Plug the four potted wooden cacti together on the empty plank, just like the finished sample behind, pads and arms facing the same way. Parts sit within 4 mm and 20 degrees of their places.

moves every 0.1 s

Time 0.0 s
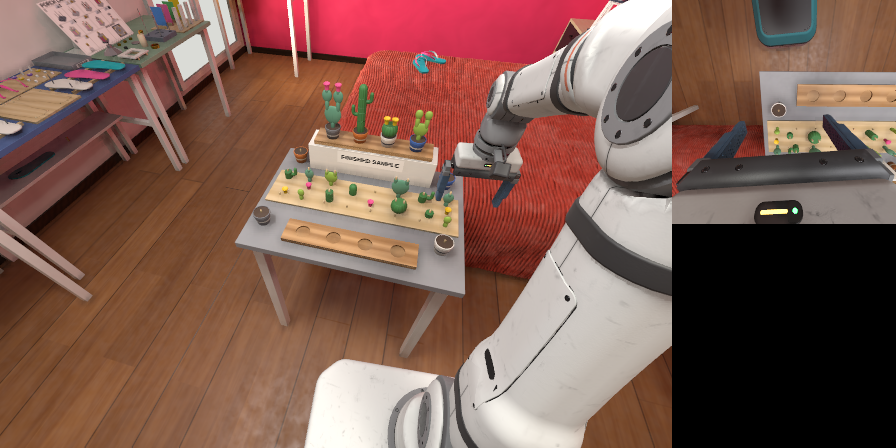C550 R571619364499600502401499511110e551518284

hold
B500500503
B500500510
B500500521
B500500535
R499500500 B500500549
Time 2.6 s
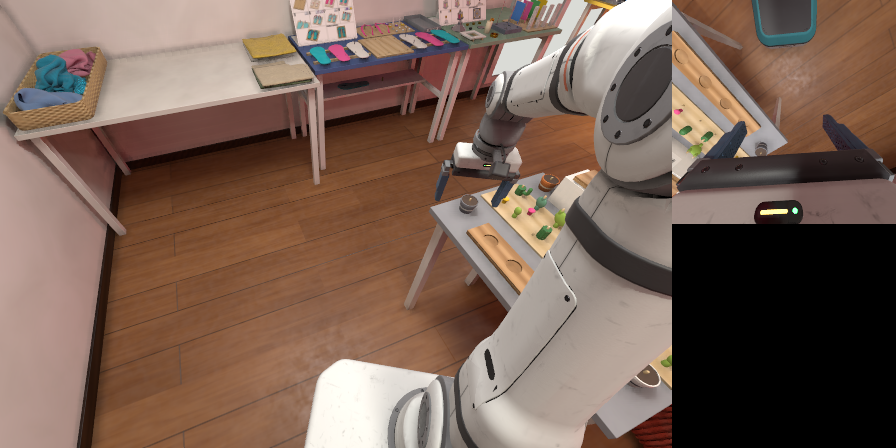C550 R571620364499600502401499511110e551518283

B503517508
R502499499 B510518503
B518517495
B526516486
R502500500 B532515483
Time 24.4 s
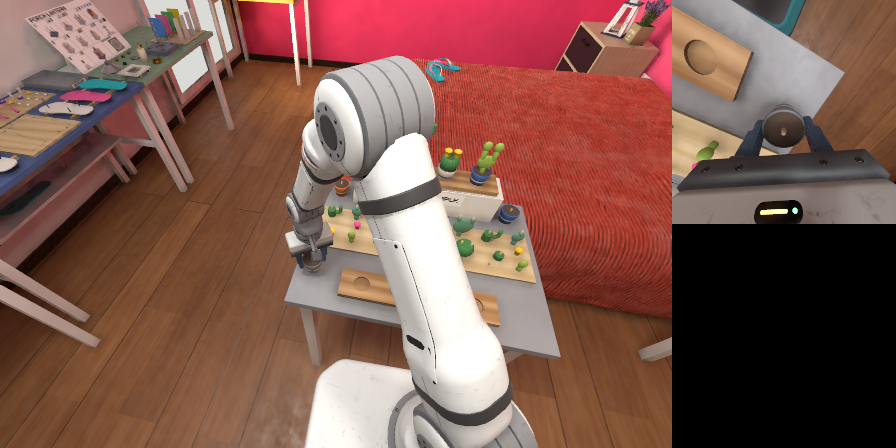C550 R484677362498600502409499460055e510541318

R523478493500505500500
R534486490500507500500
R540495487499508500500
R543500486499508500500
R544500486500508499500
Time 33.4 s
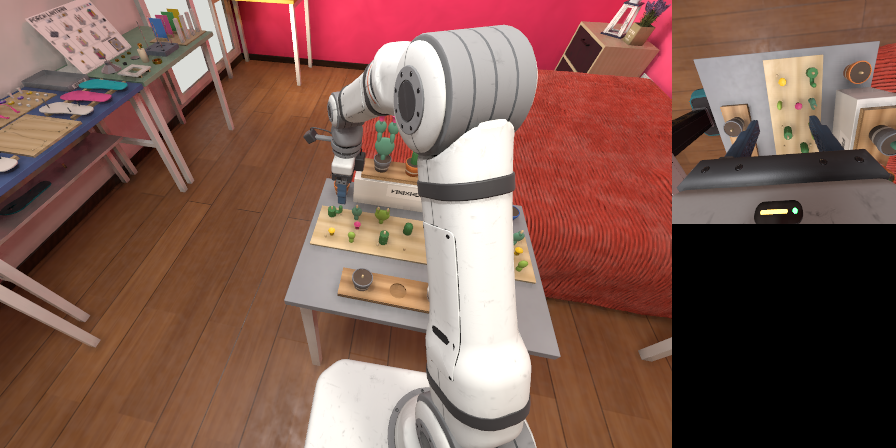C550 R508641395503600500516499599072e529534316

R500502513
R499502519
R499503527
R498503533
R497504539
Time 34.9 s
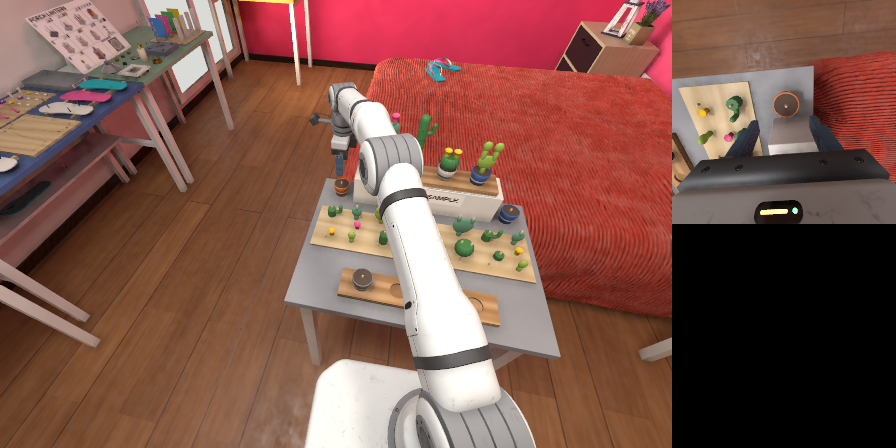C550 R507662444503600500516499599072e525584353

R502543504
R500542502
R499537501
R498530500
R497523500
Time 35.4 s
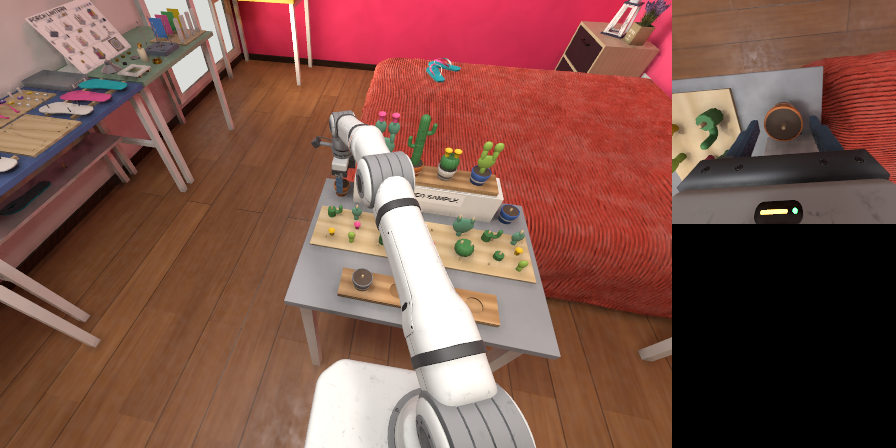C550 R507681445503600501516499599072e524596356

R498514500
R500507500
R501503499
hold
hold
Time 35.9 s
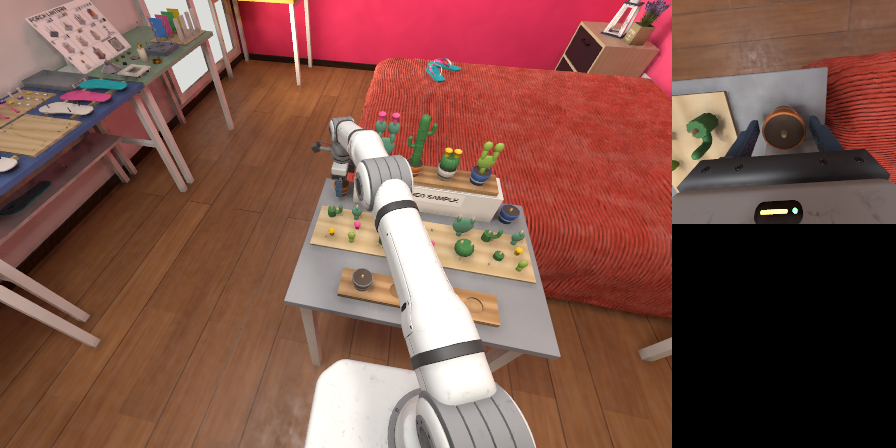C550 R507685445503600501516499599072e524598356

hold
hold
R500500500500500500492
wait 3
R500499500500500500492
hold
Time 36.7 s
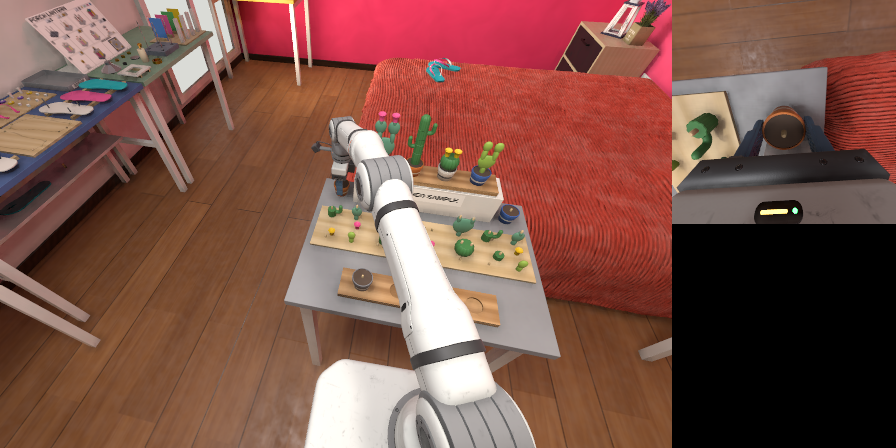C550 R507684445503600501516499599056e524598356

R500500499500500500492
hold
R500500500500500500492
hold
hold
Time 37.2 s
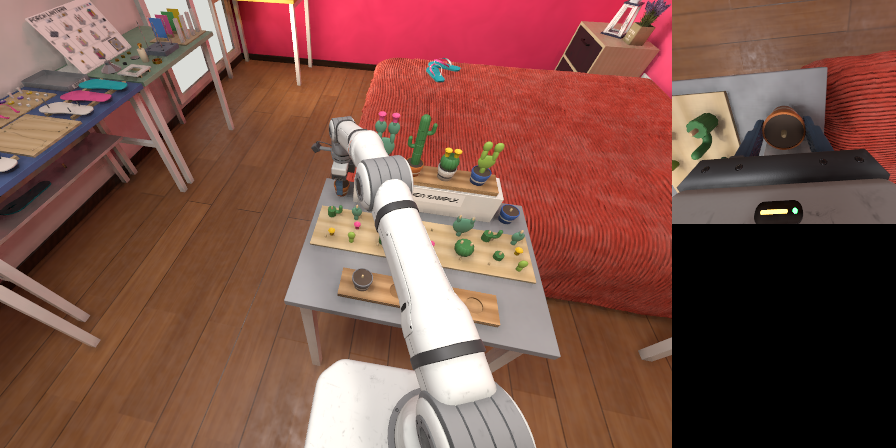C550 R506685445503600501516499599055e524598356

hold
R500495499
R499490499
R499482500
R500474500
R502465501
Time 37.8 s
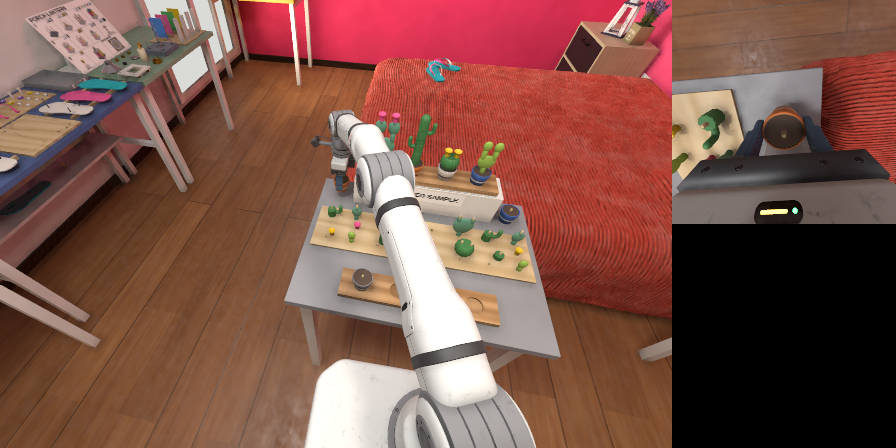C550 R506678444503600501516499599055e524594355

R502459500
R501456495
R499456487
R496466474
R494480462
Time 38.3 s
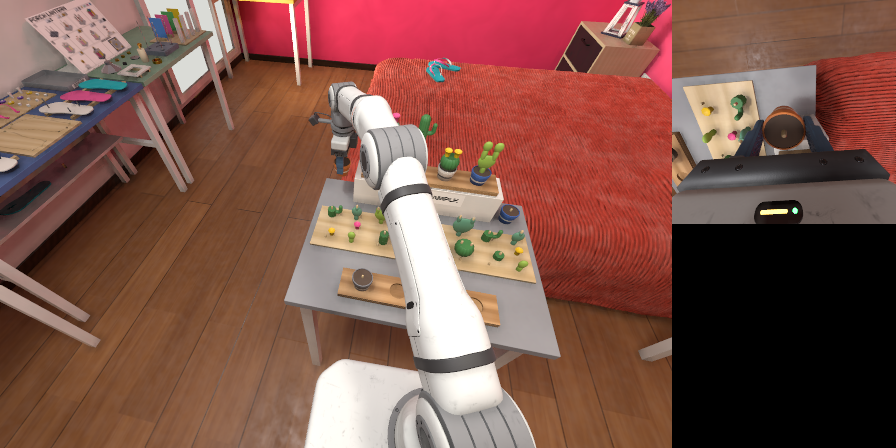C550 R506657439502600501516498599055e525575349

R494491456499496500500
R496497456499491500500
R499501460500486500500
R501502463500482500500
R503501464499481500500
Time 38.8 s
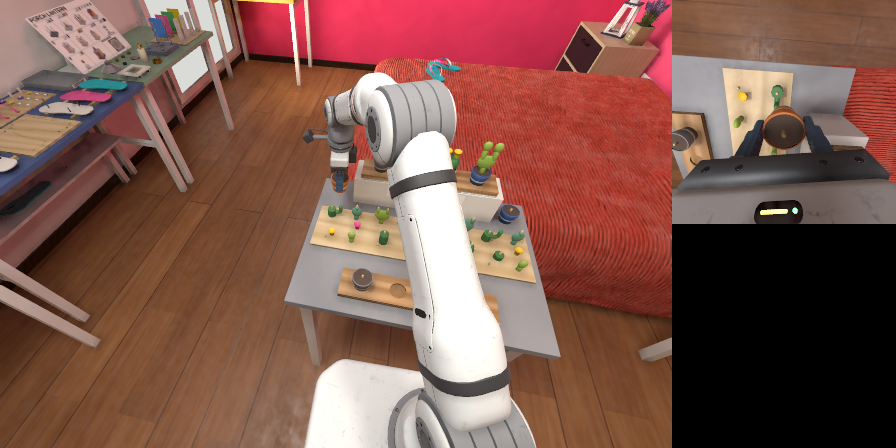C550 R504655417502600502497498600055e525553335

R505501464499481500500
R507501464499481500500
R510502464500481500500
R513502465500481500500
R516502467499481500500
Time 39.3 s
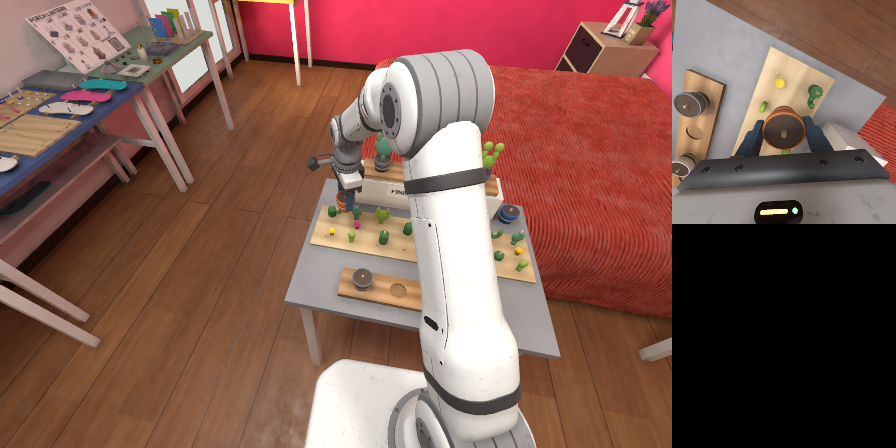C550 R509656398501600503462498592055e528541324

R518501469499481499500
R520501470500481499500
R520502469500481500500
R520503468499481500500
R519504469499481500500
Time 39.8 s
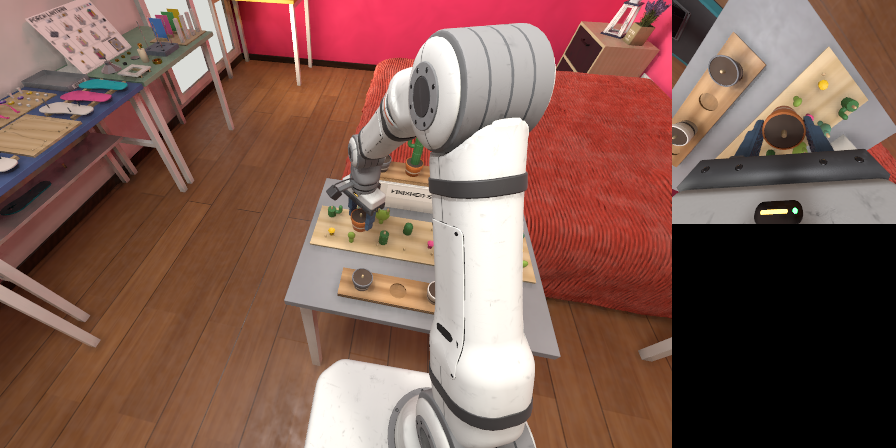C550 R518658381501600503432499573055e533533315

R518503469500481500500
R519501469500482500500
R520500470500481500500
R521500470499481499500
R521501469499481499500
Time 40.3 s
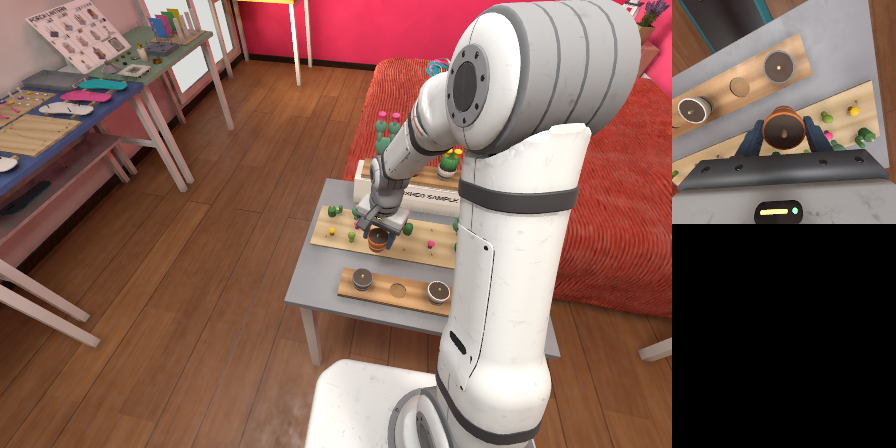C550 R527659366500600503412498548055e538527306

R521502469500481500500
R522503469500482500500
R522507468500486500500
R521514469500490500500
R516525478
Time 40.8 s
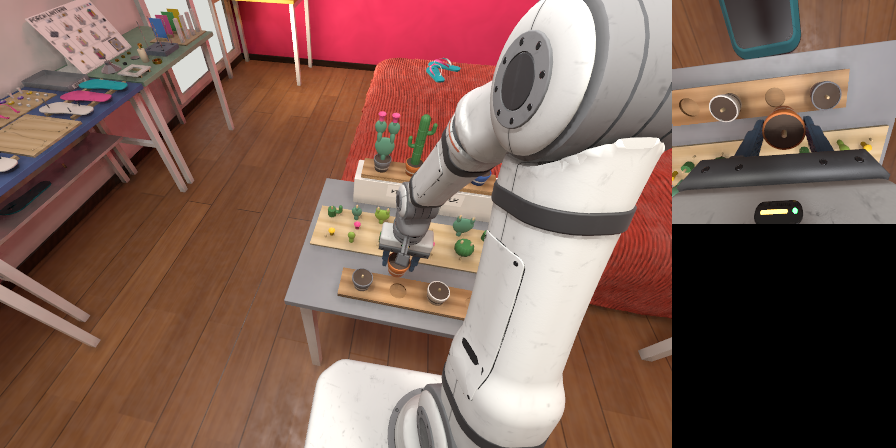C550 R540662348499600503402498518055e543523299

R509533489499498499500
R503533496
R500528498
R500519499
R501511500
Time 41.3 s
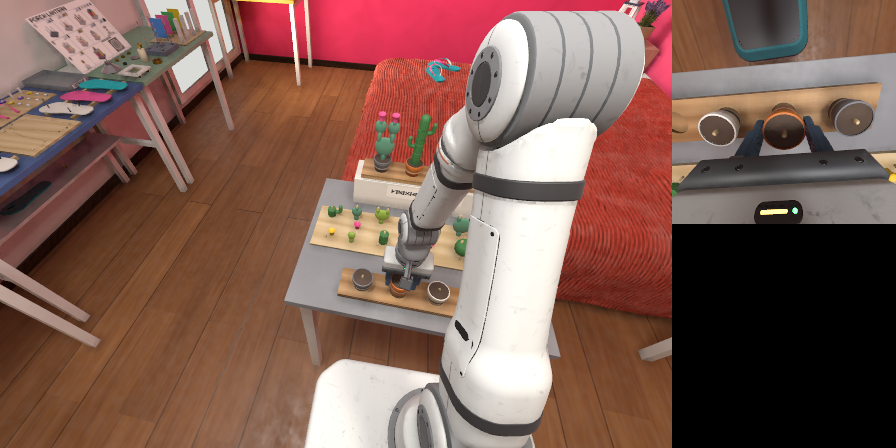C550 R542678344500600502401499516055e544530313

R501505501
hold
R499500500
R499500500
R500500500
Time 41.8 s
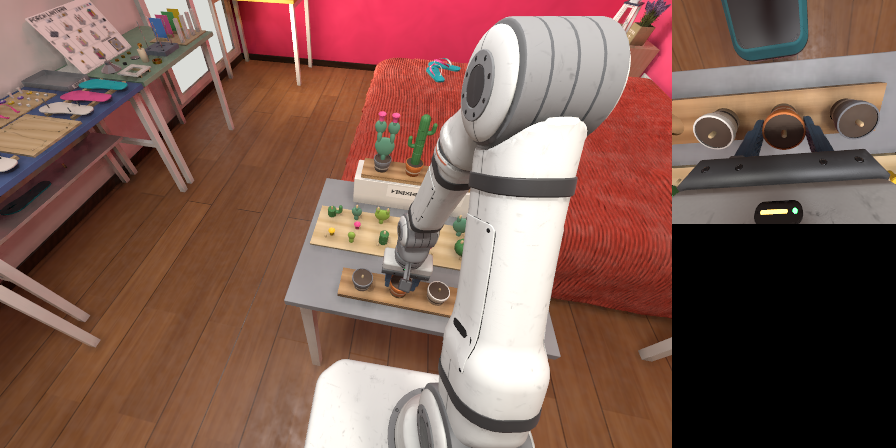C550 R542679345500600502401499516055e544531314

hold
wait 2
R500502500
R501504500
R501505500
R501505500
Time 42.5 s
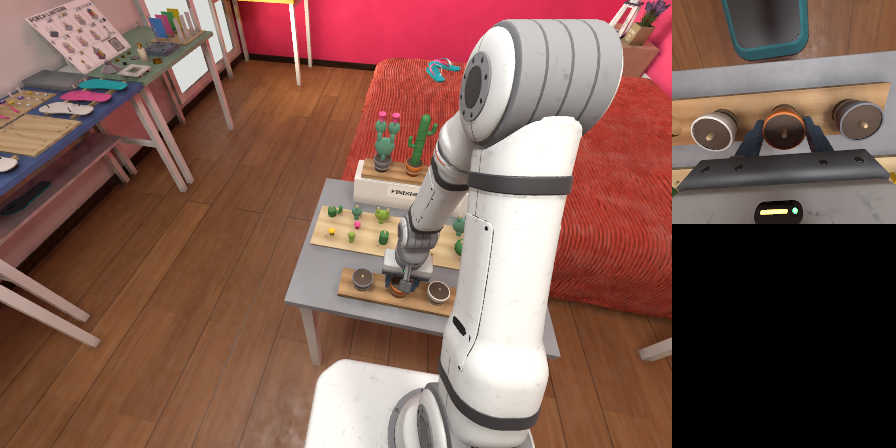C550 R543681345500600502401499516055e544533316

R500505500
R500504500
hold
R500502500
hold
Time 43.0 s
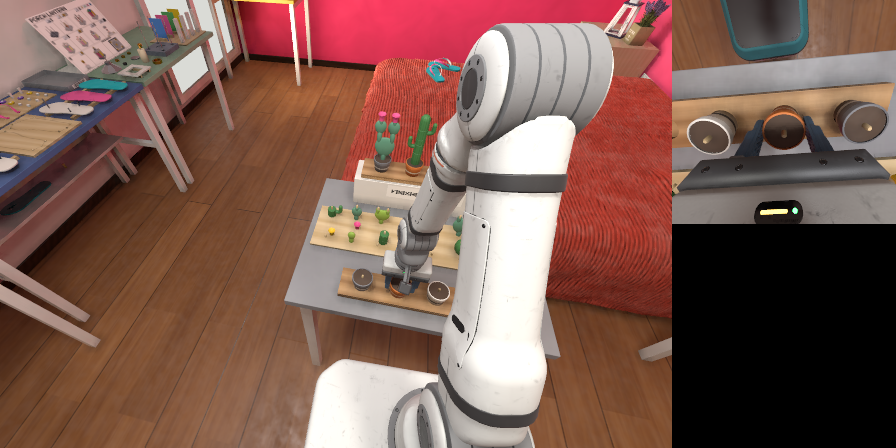C550 R543682345499600502401499516055e544533317

hold
R499502500500500500517
hold
hold
R500501500
hold
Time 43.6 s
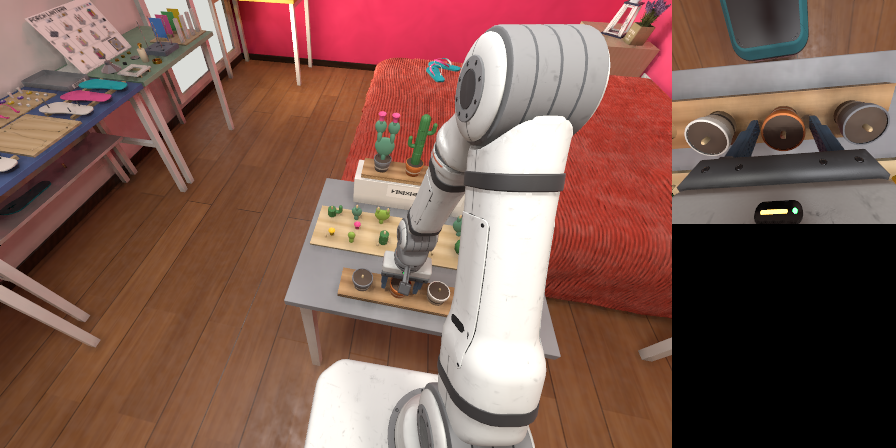C550 R542683345499600502401499516072e544534318

hold
hold
hold
R500496500
R500491499
R500485499
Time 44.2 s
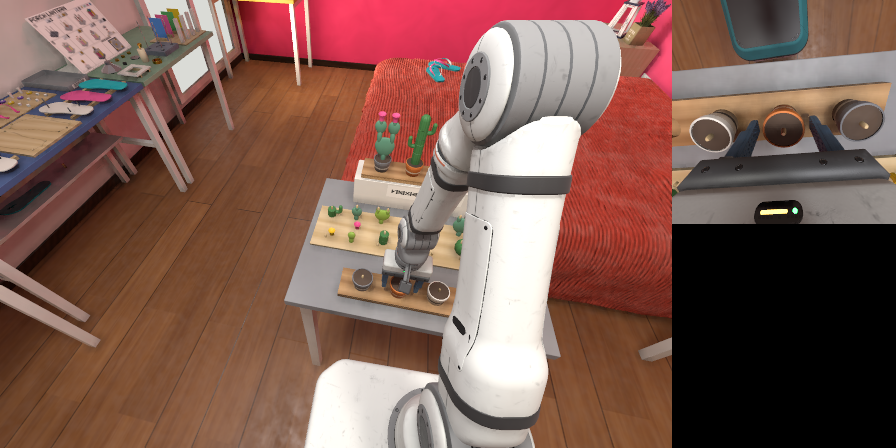C550 R542681345499600502401499516072e544533316

R501478499
R503470500500499500500
R505464500500497500500
R510465503500491500500
R514470505500485500500
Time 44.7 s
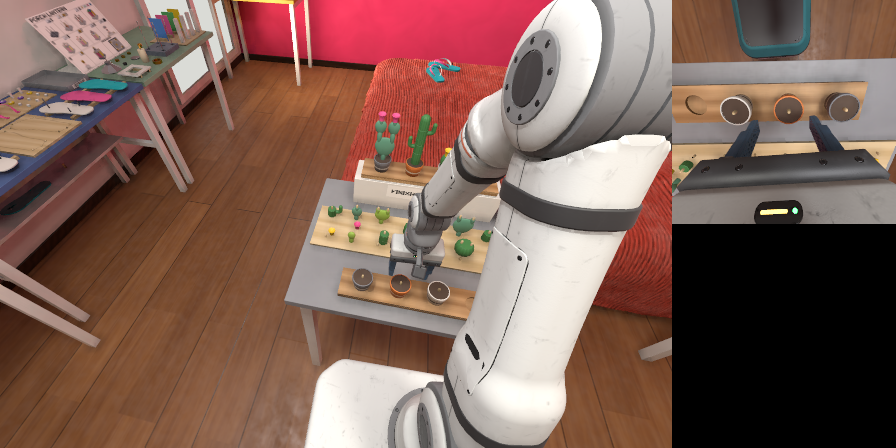C550 R546663345499600503400499507072e545524300

R520475508500482500500
R525479510500481500500
R530486512499481500500
R532493514499481499500
R532496514500481499500
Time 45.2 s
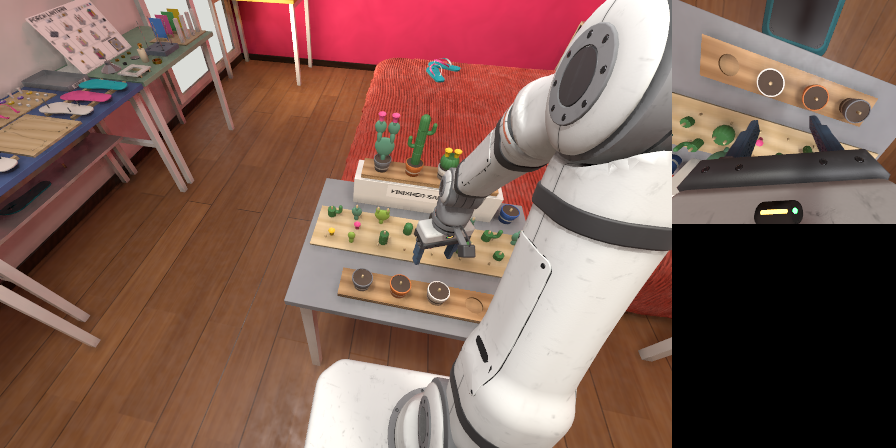C550 R560655351498600501404499472072e550522295

R531496513500481500500
R530496512500481500500
R530496513500481499500
R530495513500481499500
R531494514500481500500
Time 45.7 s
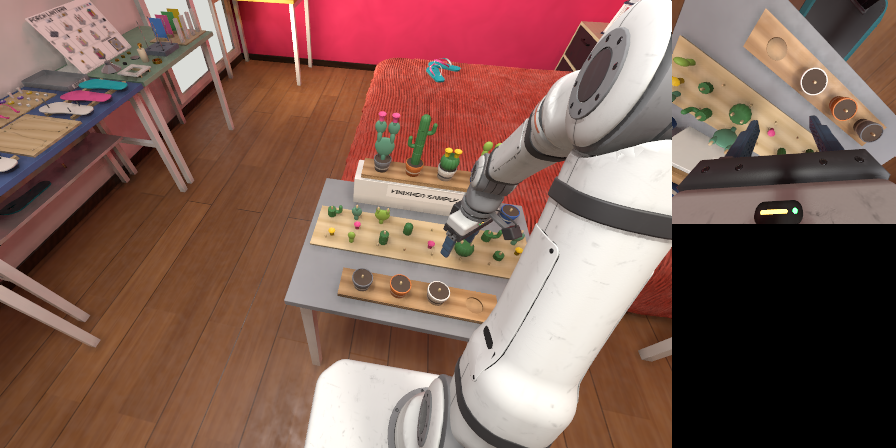C550 R577653357498600501420499440072e557524299

R533496512500482500500
R533496512500482500500
R533495512500481499500
R532494513501481499500
R531495513501481500500
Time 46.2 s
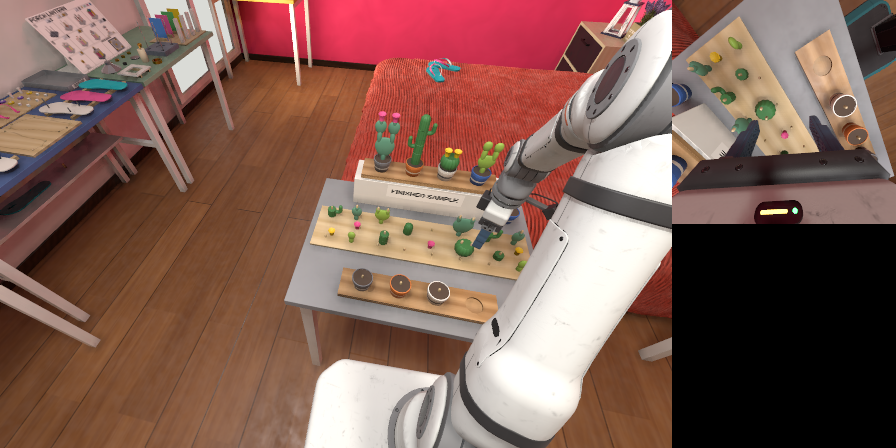C550 R595650364497600500445499416072e565527303

R531496513500481500500
R532496514500481499500
R532496513500482499500
R529496511500484500500
R525497509500486500500
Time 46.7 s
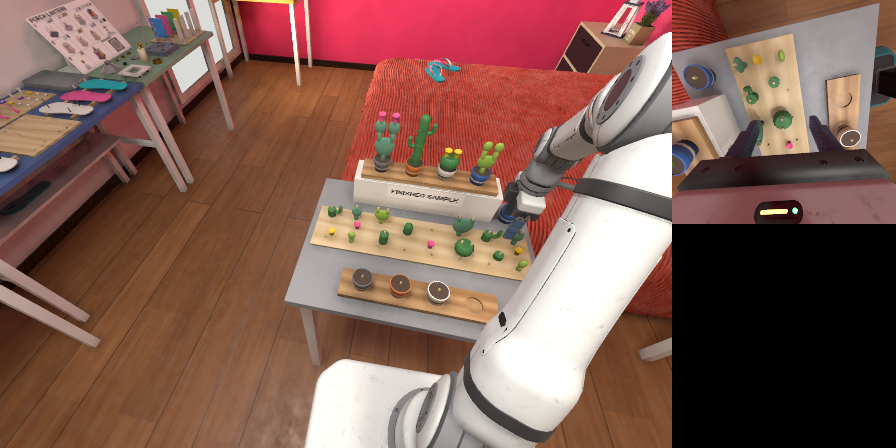C550 R611648370497600499476498403072e573532307

R517498506500490500500
R510498503500494499500
R505498501500497499500
hold
hold
R500500500
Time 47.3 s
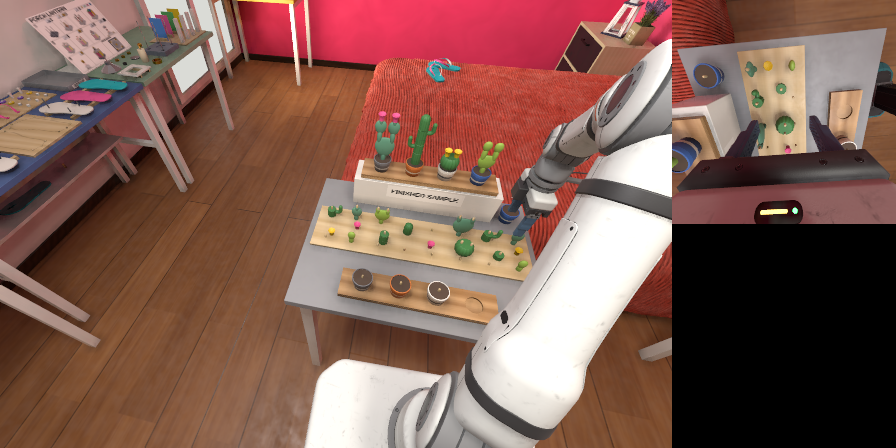C550 R615648371498600499484499401072e575534309

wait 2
R502500503
R504501506
R508502510
R511502514
R516503520
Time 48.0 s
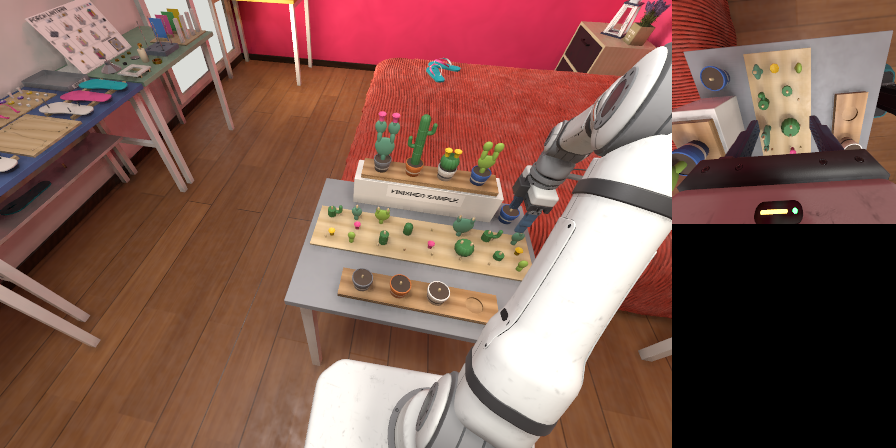C550 R619648376498600499484498401072e577537312

R520503526
R524503530
R526503532
R527503533501500500500
R527505534
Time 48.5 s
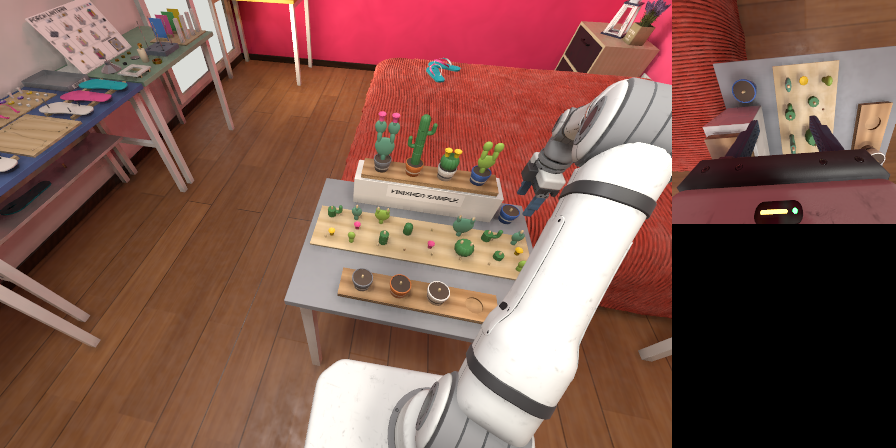C550 R631650391498600499484498401072e586550323

R525509534
R522514532
R516522527
R510530522
R504536516
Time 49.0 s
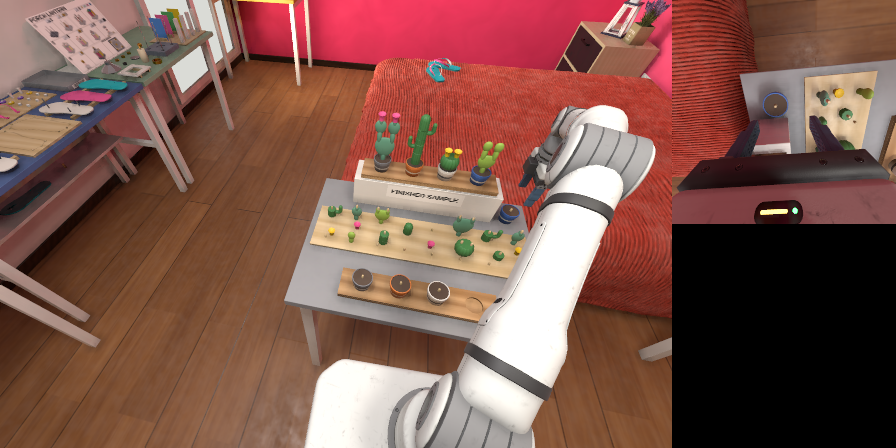C550 R641660407498600499484498401072e593571334

R501539510
R501537504
R502534500
R501529499
R499524500
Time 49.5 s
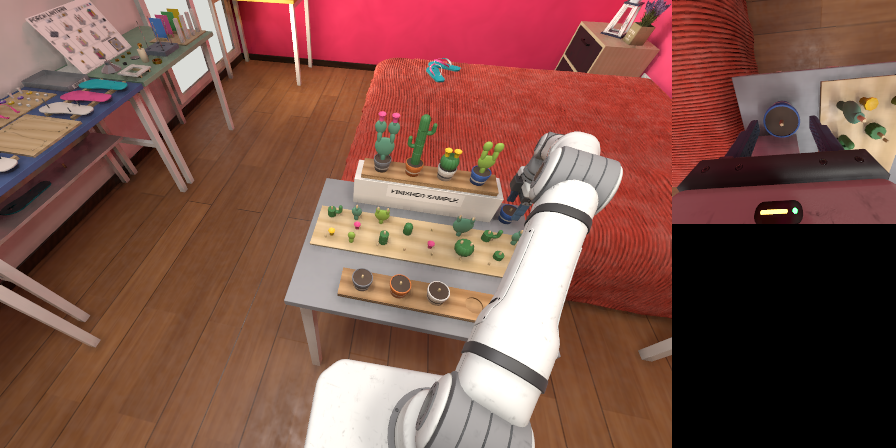C550 R642679409498600499484499401072e596582339

R499515501
R500509501
R501503501
R500502501
R500501501
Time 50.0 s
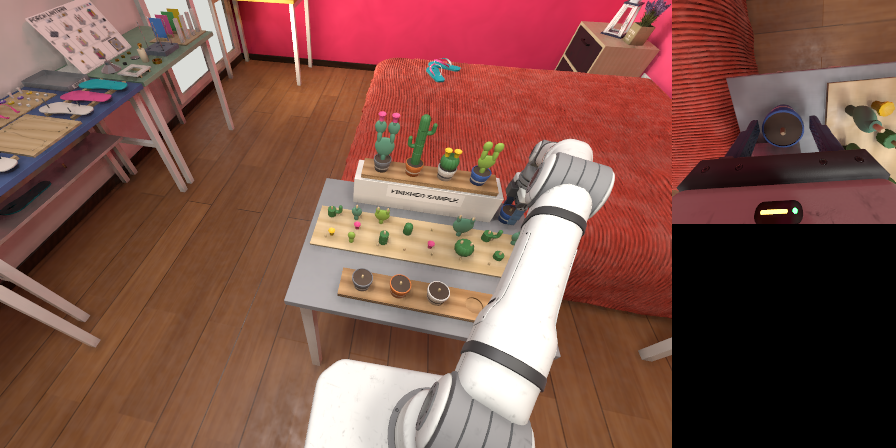C550 R642684410498600499484499401072e596586340

R500501501
hold
hold
hold
R499500500500500500492
hold
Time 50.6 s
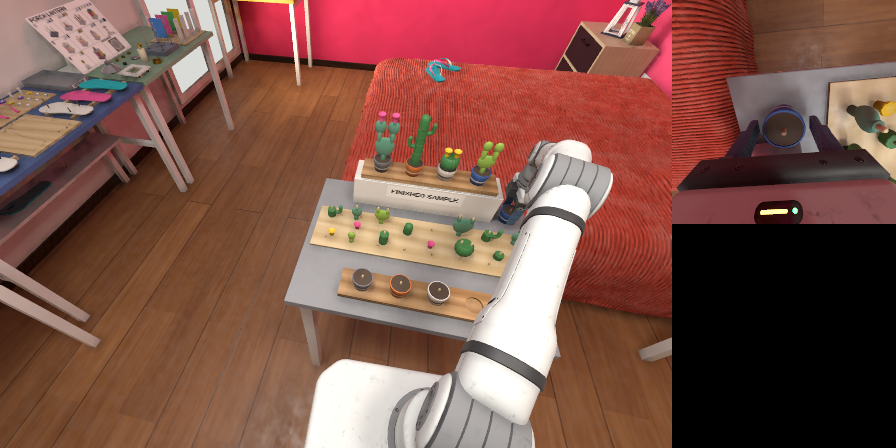C550 R642684410498600499484499401072e596586340

hold
R500499500500500500492
R500499500500500500492
R500500500500500500492
R500500500500500500492
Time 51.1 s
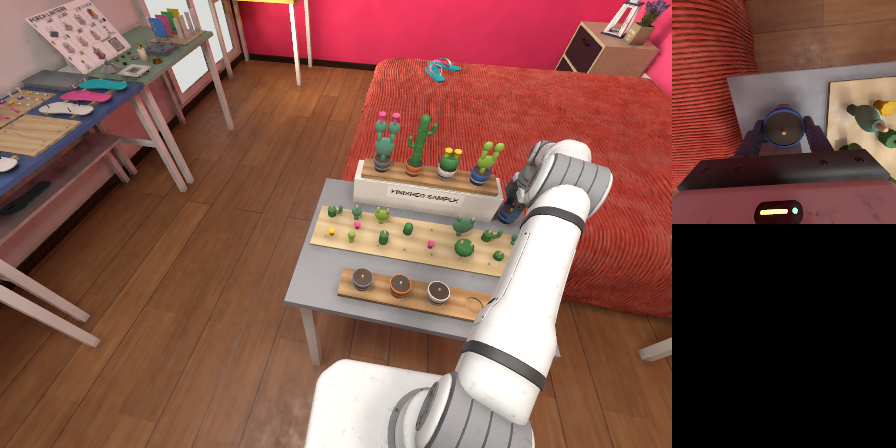C550 R642684410498600499484499401055e596586340

hold
R500500499500500500492
hold
hold
hold
R501496500
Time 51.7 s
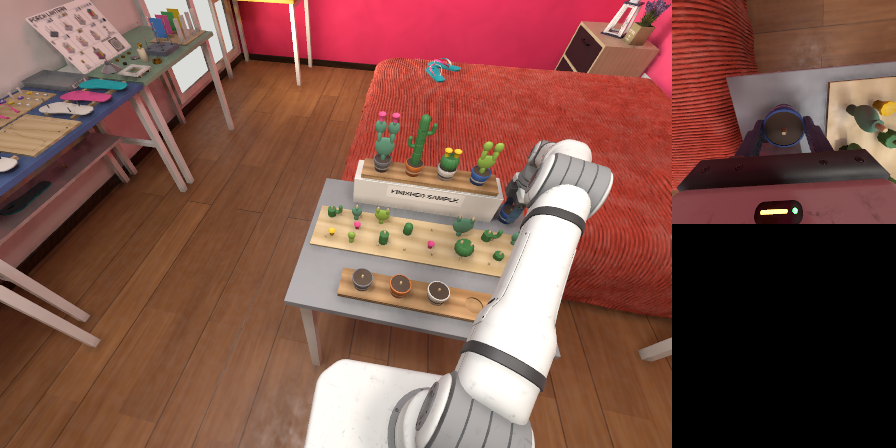C550 R642684410498600499484499401055e596586340

R501492500
R500484501
R499477501
R499469500
R500464499
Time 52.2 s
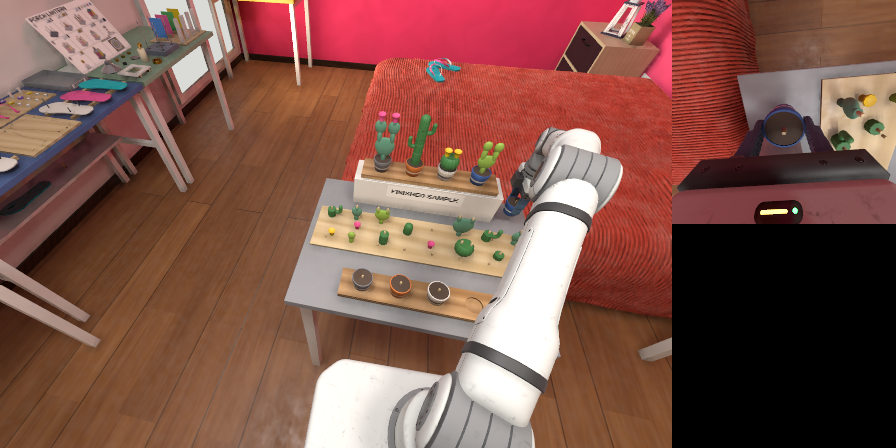C550 R642672410498600499484499401055e595581339

R499459497
R498459493
R493469480
R489483467
R485493459
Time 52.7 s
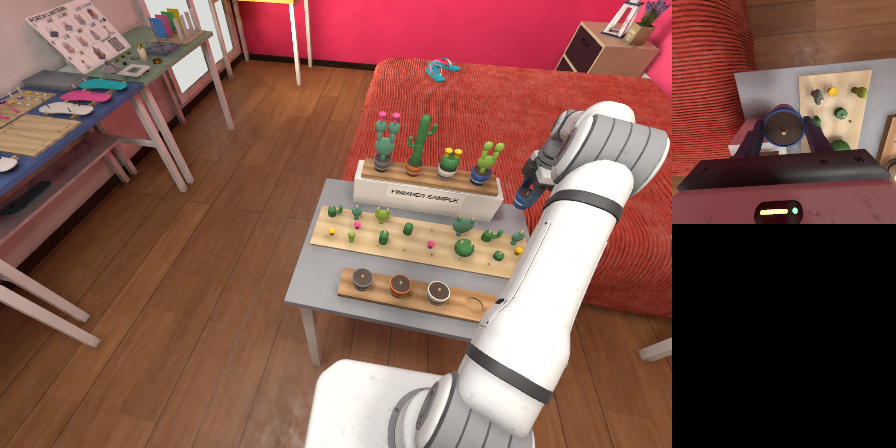C550 R639658403498600500484499401055e591564331

R483498457
R482501457
R482502457
R480502458
R476502460
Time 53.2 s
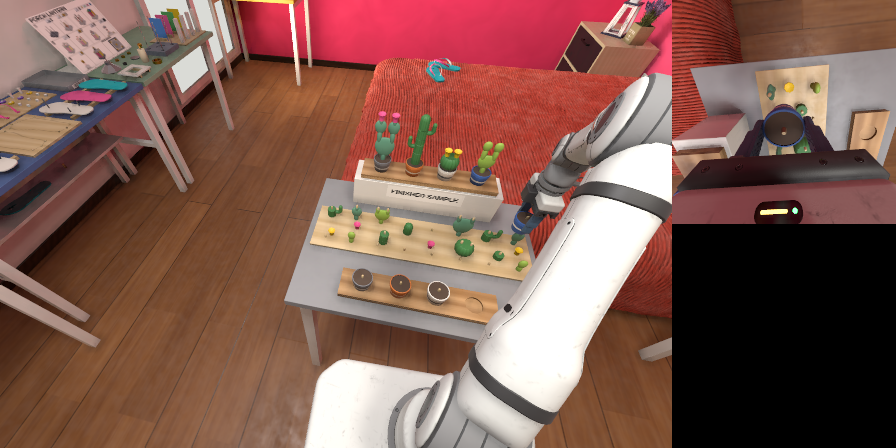C550 R628658378498600500484499401055e585545318

R473503461
R471503462
R471502463
R471502465
R470503465
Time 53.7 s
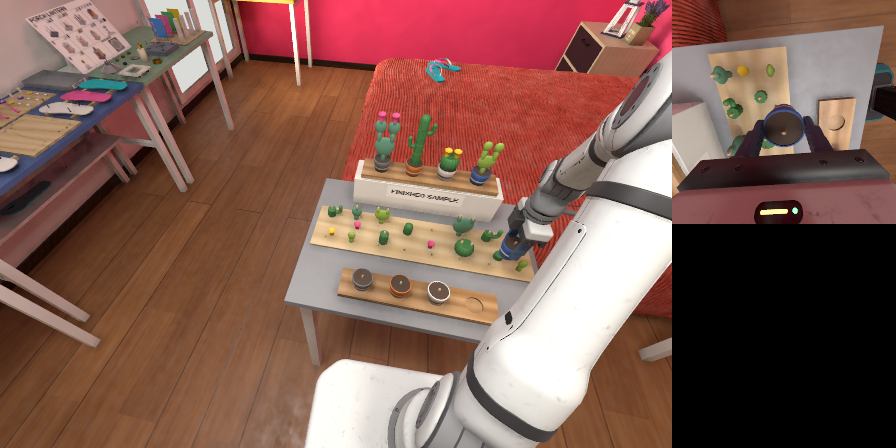C550 R613660358498600500484499401055e577534307

R469505465
R469505464
R470506464
R470508465
R472512468
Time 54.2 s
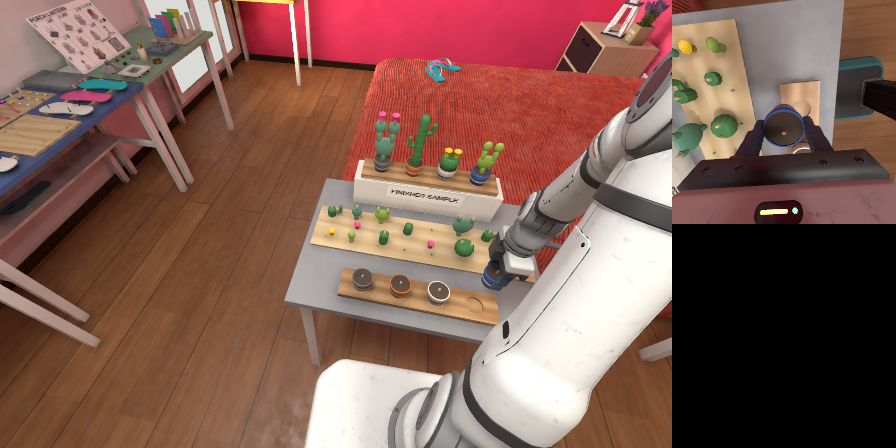C550 R597664339498600500484499401055e570526298

R480521475
R489528484
R496529493
R499524498
R500515500
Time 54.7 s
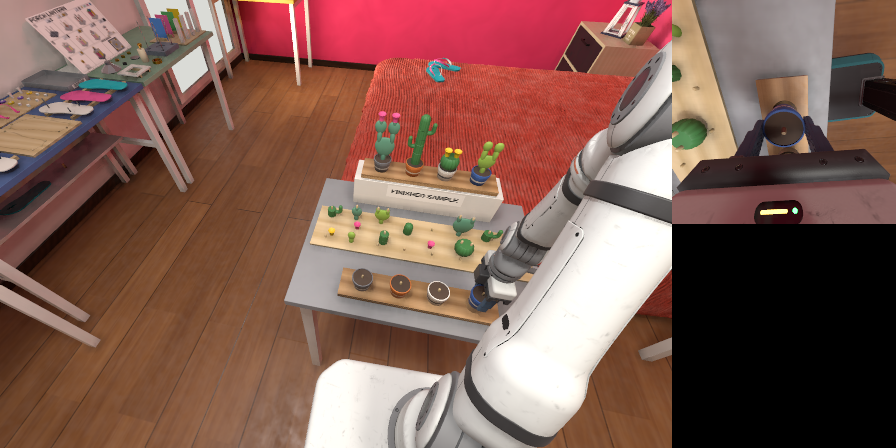C550 R592677333498600499484499401055e573531304

R500508500
R499503500
hold
R499500500
hold
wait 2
